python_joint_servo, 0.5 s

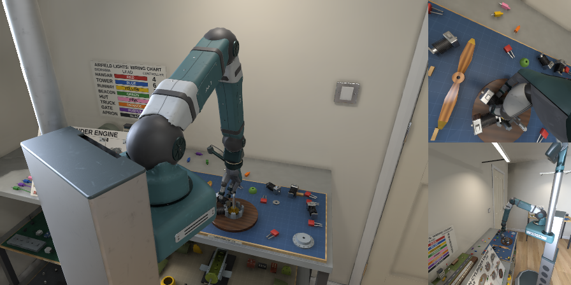R joints -17 61 105 13 19, 452 146 64, -58 3 -81, 81 -3 -58, 10, tips 15 29 124, 16 64 125, 7 44 63. Torso joints 838. Base. Camera -278 -458 794, 66 59 -47, 66 -75 -1
arm.servo_j([-0.295, 1.064, 1.829, 0.221, 0.338])
arm.gripper.move(0.010)
arm.move_thumb(0.015, 0.029, 0.124)
arm.move_index(0.016, 0.064, 0.125)
arm.move_middle(0.007, 0.044, 0.063)
torso.move(0.838)
base.move(0.000, 0.000, 0.000)

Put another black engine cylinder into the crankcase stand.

arm.servo_j([-0.295, 1.081, 1.818, 0.216, 0.338])
arm.gripper.move(0.000)
arm.move_thumb(0.018, 0.047, 0.118)
arm.move_index(0.019, 0.046, 0.119)
arm.move_middle(0.007, 0.045, 0.062)
